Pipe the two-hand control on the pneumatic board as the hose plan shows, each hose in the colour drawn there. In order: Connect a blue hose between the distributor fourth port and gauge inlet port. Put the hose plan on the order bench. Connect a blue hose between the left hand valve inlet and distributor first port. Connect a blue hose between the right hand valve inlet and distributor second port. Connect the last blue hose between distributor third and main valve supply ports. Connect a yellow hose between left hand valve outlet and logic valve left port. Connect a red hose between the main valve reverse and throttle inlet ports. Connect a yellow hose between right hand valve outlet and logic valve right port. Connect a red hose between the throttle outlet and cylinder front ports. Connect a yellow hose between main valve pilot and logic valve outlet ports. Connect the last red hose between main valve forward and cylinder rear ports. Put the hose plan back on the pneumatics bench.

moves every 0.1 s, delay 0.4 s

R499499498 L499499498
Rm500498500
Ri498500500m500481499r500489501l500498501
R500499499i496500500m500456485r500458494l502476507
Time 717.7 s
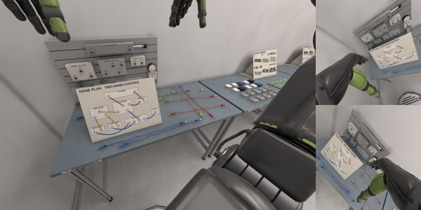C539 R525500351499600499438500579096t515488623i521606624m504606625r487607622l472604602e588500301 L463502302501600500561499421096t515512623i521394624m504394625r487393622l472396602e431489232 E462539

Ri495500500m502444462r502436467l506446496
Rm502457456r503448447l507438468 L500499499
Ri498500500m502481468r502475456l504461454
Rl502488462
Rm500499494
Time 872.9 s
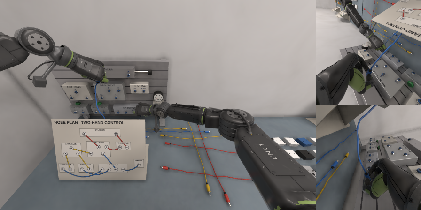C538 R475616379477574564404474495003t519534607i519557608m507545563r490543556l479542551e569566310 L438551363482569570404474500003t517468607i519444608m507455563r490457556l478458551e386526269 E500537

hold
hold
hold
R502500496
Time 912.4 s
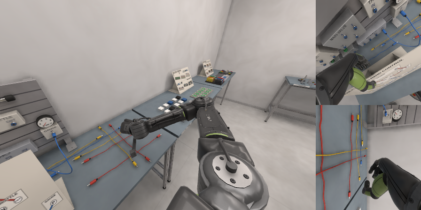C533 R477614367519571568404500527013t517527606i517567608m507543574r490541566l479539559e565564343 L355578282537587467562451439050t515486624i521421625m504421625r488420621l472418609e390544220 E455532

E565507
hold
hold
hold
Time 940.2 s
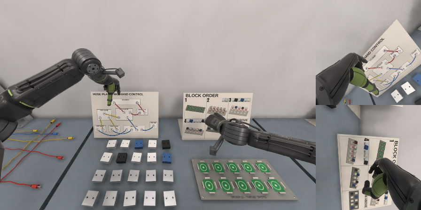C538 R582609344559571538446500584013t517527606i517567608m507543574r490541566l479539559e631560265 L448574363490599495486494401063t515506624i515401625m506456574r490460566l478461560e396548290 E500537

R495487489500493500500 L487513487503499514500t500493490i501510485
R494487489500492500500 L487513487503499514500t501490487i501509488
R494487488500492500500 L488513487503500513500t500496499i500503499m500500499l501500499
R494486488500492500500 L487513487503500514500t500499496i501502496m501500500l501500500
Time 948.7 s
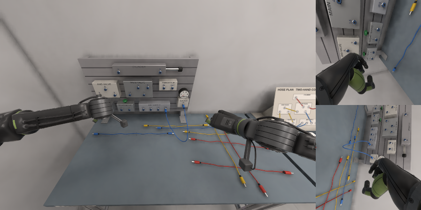C538 R574591331541571557419500559013t517527606i517567608m507543574r490541566l479539559e637555248 L428592347431572507489499401013t518473606i517434608m506457575r490460566l479461560e391552285 E500537

B508525500
B505518500
B503510500
hold
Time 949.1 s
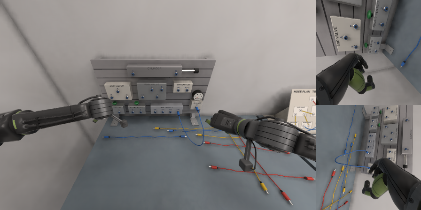C538 R574591331541571557419500559013t517527606i517567608m507543574r490541566l479539559e639555247 L428592347431572507489500401013t518473606i517434608m506457575r490460566l479461560e393552284 E500537

hold
hold
hold
hold
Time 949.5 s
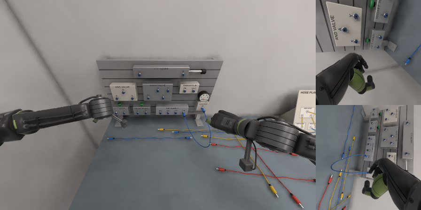C538 R574591331541571557419500559013t517527606i517567608m507543574r490541566l479539559e638555247 L428592347431572507489499401013t518473606i517434608m506457575r490460566l479461560e392552285 E500537

hold
hold
hold
hold
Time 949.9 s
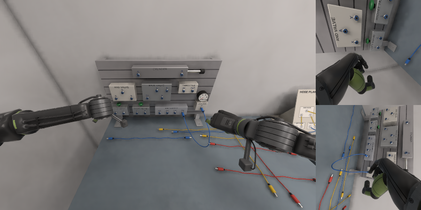C538 R574591331541571557419500559013t517527606i517567608m507543574r490541566l479539559e636555248 L428591347431572507489499401013t518473606i517434608m506457575r490460566l479461560e390552285 E500537

L499506500500499500500
L499515501500498500500
L498523502500498500500
L498529503500497500500
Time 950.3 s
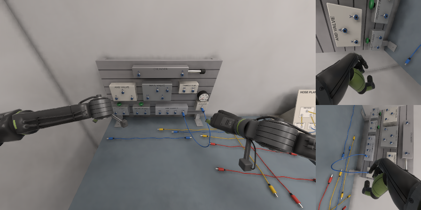C538 R574591331541571557419500559013t517527606i517567608m507543574r490541566l479539559e636555248 L428592347431572507489499401013t518473606i517434608m506457575r490460566l479461560e391552285 E500537

L497534503500496500500
L497536504500496500500
L497537504500496500500e507514506
L498537504501496500500
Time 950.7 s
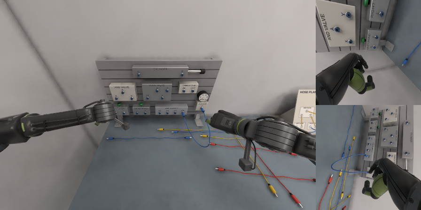C538 R574591331541571557419500559013t517527606i517567608m507543574r490541566l479539559e636555248 L427599348431572505492499400013t518473606i517434608m506457575r490460566l479461560e391555286 E500537

L498536503501497500500
L498536503500497500500
L497537503500497500500
L497537502500497500500
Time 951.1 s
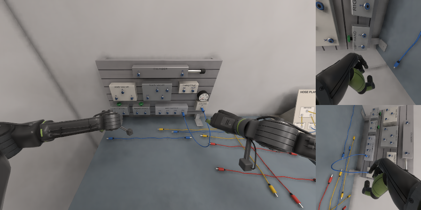C538 R574591331541571557419500559013t517527606i517567608m507543574r490541566l479539559e636555248 L426615350430572500498499400013t518473606i517434608m506457575r490460566l479461560e394562288 E500537

L498535501e509515503
L499530500
L499522499
L499515499
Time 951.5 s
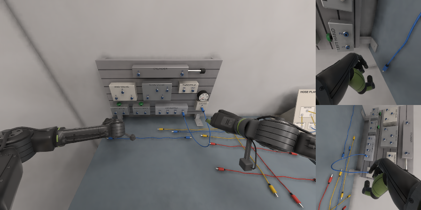C538 R574591331541571557419500559013t517527606i517567608m507543574r490541566l479539559e636555248 L426629351430572497503499400013t518473606i517434608m506457575r490460566l479461560e398570290 E500537

L499507499
hold
L500499499
hold
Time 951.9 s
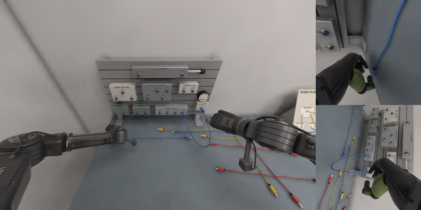C538 R574591331541571557419500559013t517527606i517567608m507543574r490541566l479539559e636555248 L425643352430571496504499400013t518473606i517434608m506457575r490460566l479461560e401576291 E500537

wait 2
L499500499
L499502500501500500500
L499503500
L499503500
L499502499
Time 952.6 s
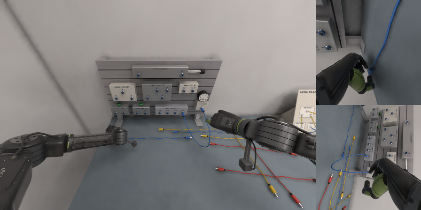C538 R574591331541571557419500559013t517527606i517567608m507543574r490541566l479539559e636555248 L425644352430572496504499400013t518473606i517434608m506457575r490460566l479461560e401577291 E500537

L500502499
L500502499
L500502499
L500502499
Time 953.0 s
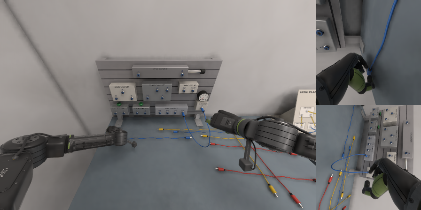C538 R574591331541571557419500559013t517527606i517567608m507543574r490541566l479539559e636555248 L425646352430572497504500400013t518473606i517434608m506457575r490460566l479461560e401578291 E500537

hold
L499499499t500500501
hold
hold
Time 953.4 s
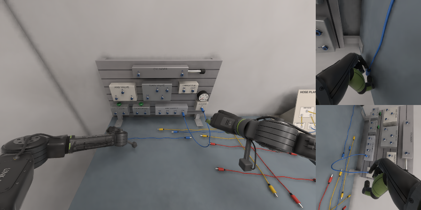C538 R574591331541571557419500559013t517527606i517567608m507543574r490541566l479539559e636555248 L425647352430572497504500400013t517473606i517434608m506457575r490460566l479461560e402578291 E500537

hold
hold
hold
Lt501495500i501505500
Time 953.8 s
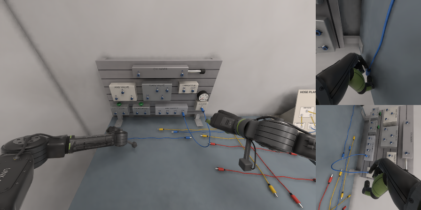C538 R574591331541571557419500559013t517527606i517567608m507543574r490541566l479539559e636555248 L425647352430572497504500400013t517473606i517433608m506457575r490460566l479461560e402578291 E500537

hold
L500499499
L500500499i500505500
Li500505500
Lt500501500
Lt500504500i500505500
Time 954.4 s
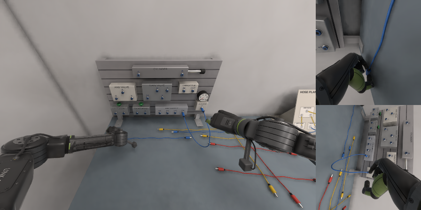C538 R574591331541571557419500559013t517527606i517567608m507543574r490541566l479539559e636555248 L425647352430572497504500400007t517469606i518437608m506457575r490460566l479461560e402578291 E500537

Lt500499499i500502499m500500499l500500499
Lt501495498i501504498m500500497r500499498l500500497
Lt501491497i501505496r500500497l501500497
Lm500500497r500500497
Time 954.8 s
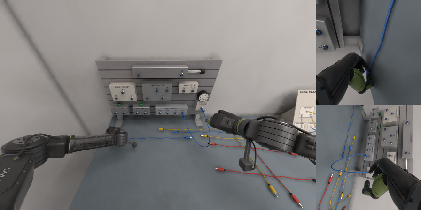C538 R574591331541571557419500559013t517527606i517567608m507543574r490541566l479539559e636555248 L425647352430572497504500400004t517468606i518441608m506457575r490460566l479461560e402578291 E500537

Lt500493497i501508496m500500497r500500497l501499497
Lm500500497r500500497
Lm500500497r500500497
Lm500500497r500500497l500500498
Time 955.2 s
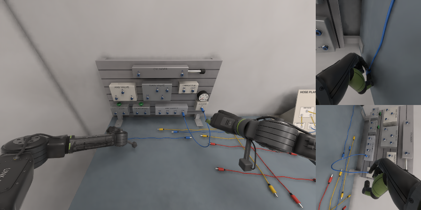C538 R574591331541571557419500559013t517527606i517567608m507543574r490541566l479539559e636555248 L425647352430572497504500400003t518467606i519442607m506456572r490460564l478461557e402578291 E500537

L499498499t501493497m500500497l500500498
L499495499t501492496i502509495m500500497r500499497
L499491499t501494497m500500497l500499498
L500489499t500497498i501506497
L499489499t500498499i501505498m500499498r500499499
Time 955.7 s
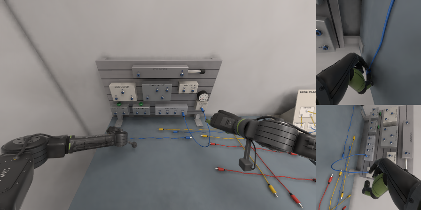C538 R574591331541571557419500559013t517527606i517567608m507543574r490541566l479539559e636555248 L425647352430572497504500400002t517466606i518442608m506456568r490460560l479460554e402578291 E500537

L499489499
L499491499r499498499
hold
hold
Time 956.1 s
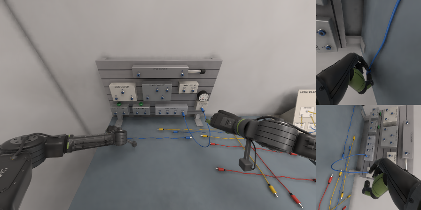C538 R574591331541571557419500558013t517527606i517567608m507543574r490541566l479539559e636555248 L425644352430572497504500400002t518466606i519442608m506456564r490459557l478459552e401577291 E500537

hold
hold
hold
L500499500
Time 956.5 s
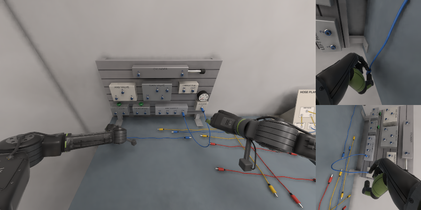C538 R574591331541571557419500559013t517527606i517567608m507543574r490541566l479539559e636555248 L425641352430572497504500400003t518467606i519442608m506455563r490457556l478459551e400576290 E500537

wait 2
L499499499
hold
L499499499500501500500
L500495499499503500500
L500491499498505500500
L500486499497507500500
L500482499497509500500
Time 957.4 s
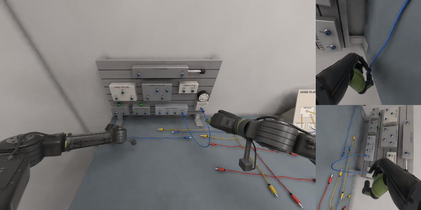C538 R574591331541571557419500559013t517527606i517567608m507543574r490541566l479539559e636555248 L425641352430572497504500400003t518467606i519442608m506455563r490457556l478459551e400576290 E500537

L501480500496511500500
L500481500496512500500
L501484500496513501500e490485494
L502488500497513502500
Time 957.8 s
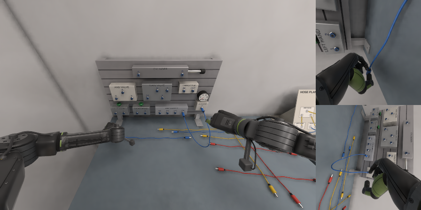C538 R574591331541571557419500559013t517527606i517567608m507543574r490541566l479539559e636555248 L425637352430571501495496400003t518467606i519442608m506455563r490457556l478459551e398574289 E500537

L503491501497513502500
L503492501497513501500
L503492501497513501500
L503491501497513502500
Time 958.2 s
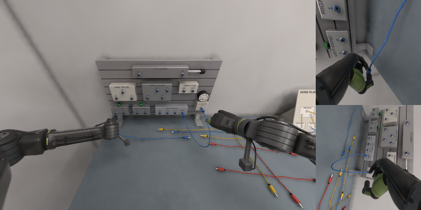C538 R574591331541571557419500559013t517527606i517567608m507543574r490541566l479539559e637555248 L426630353430571510477490403003t518467606i519442608m506455563r490457556l478459551e393568286 E500537

L503491501497513502500
L503491501497513502500
L503491501497513502500
L502491501497513501500
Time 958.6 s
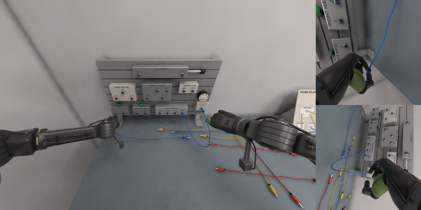C538 R574591331541571557419500559013t517527606i517567608m507543574r490541566l479539559e636555248 L428627355431570520459485410003t518467606i519442608m506455563r490457556l478459551e390565284 E500537

L502491501497513501500
L502491501497513502500
L502491501497513502500e495489495
L502491501497513501500
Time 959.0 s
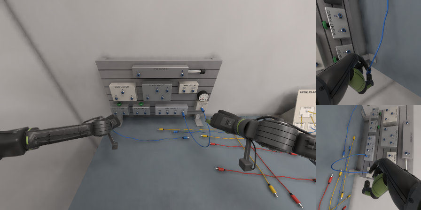C538 R574591331541571557419500559013t517527606i517567608m507543574r490541566l479539559e636555248 L429623356434569530443480420003t518467606i519442608m506455563r490457556l478459551e387562281 E500537

L502491501497513501500
L502491502497513502500
L502494504498513502500
L502496505498513501500
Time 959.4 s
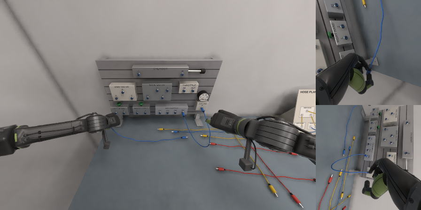C538 R574591331541571557419500559013t517527606i517567608m507543574r490541566l479539559e637555248 L431619357439569539429475434003t518467606i519442608m506455563r490457556l478459551e385557278 E500537

L501497505497513501500
L500497504497514501500
L501497505497514501500
L501496505497513501500
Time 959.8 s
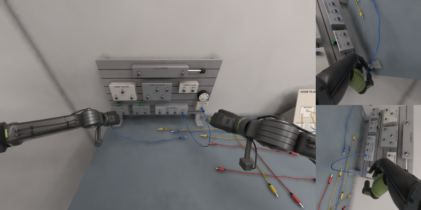C538 R574591331541571557419500559013t517527606i517567608m507543574r490541566l479539559e637555248 L432617359445569548419470450003t518467606i519442608m506455563r490457556l478459551e384554276 E500537

L501497505497513502500
L501497505498513502500e503492504
L501497505498514501500
L501496506498513501500
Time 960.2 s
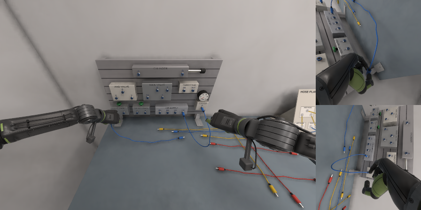C538 R574591331541571557419500559013t517527606i517567608m507543574r490541566l479539559e637555248 L433616362455570555411467469003t518467606i519442608m506455563r490457556l478459551e383552276 E500537

L501497505497512501500
L502496505498511501500
L501497503499509501500
L500498501499506501500
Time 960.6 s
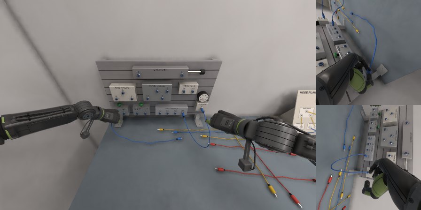C538 R574592331541571557419500559013t517527606i517567608m507543574r490541566l479539559e636555248 L434616364465571560407464488003t518467606i519442608m506455563r490457556l478459551e384551277 E500537

L500498500499503501500
hold
Lt499498499i501505497
hold
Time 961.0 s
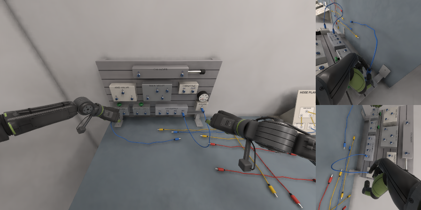C538 R574592331541571557419500559013t517527606i517567608m507543574r490541566l479539559e637555248 L435615366472573563407463501003t518467606i519442608m506455563r490457556l478459551e385551278 E500537

hold
L500499500
L500499502501501500500
L500499503
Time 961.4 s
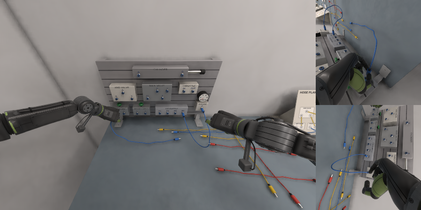C538 R574592331541571557419500559013t517527606i517567608m507543574r490541566l479539559e637555248 L435615367473573563408462504003t518467606i519442608m506455563r490457556l478459551e385551279 E500537

L500499504502501500500
L501499504502501500500
L501499504502501500500
L500498503
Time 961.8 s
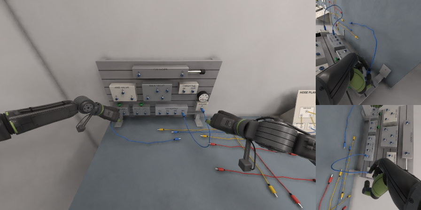C538 R574592331541571557419500559013t517527606i517567608m507543574r490541566l479539559e637555248 L435615368473572564408462504003t517467606i519442608m506455563r490457556l478459551e386551279 E500537

L500498502501501500500
L500498501
L500499501
L500499501
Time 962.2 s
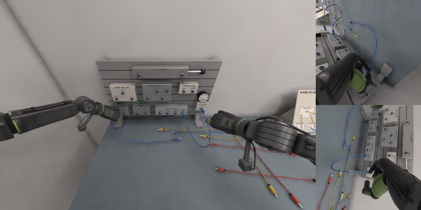C538 R574592331541571557419500559013t517527606i517567608m507543574r490541566l479539559e637555248 L435615370474571566408462505003t517467606i519442608m506455563r490457556l478459551e386551280 E500537

L500499502
L500499502
L500499501
L500499501
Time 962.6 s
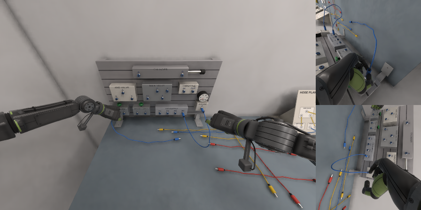C538 R574592331541571557419500559013t517527606i517567608m507543574r490541566l479539559e637555248 L435615371475571566408462505003t517467606i519442608m506455563r490457556l478459551e387552280 E500537

L500499501
L500499502
L500499502
L500499502t500497498i500506496
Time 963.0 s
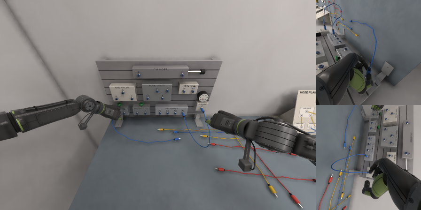C538 R574592331541571557419500559013t517527606i517567608m507543574r490541566l479539559e637555248 L435615372475571566408462505003t517467606i519442608m506455563r490457556l478459551e387552281 E500537

Lt500496498i501507496
L500499499t500495498i501508496l500499500
hold
Li501508495
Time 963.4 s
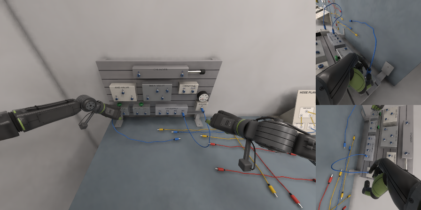C538 R574592331541571557419500559013t517527606i517567608m507543574r490541566l479539559e637555248 L435615373475571566408462505003t518467606i519442608m506455563r490457556l478459551e388552282 E500537

Lt499494497
hold
hold
Li502508496
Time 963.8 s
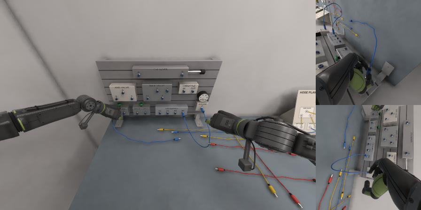C538 R574592331541571557419500559013t517527606i517567608m507543574r490541566l479539559e637555248 L435615373475571566408462505003t518467606i519442608m506455563r490457556l478458551e388552282 E500537

L500499500i502509495
L500499501t500493497
L500499502t500492496
L500499503t500490495i502511493
L499499503t500488494i502513492
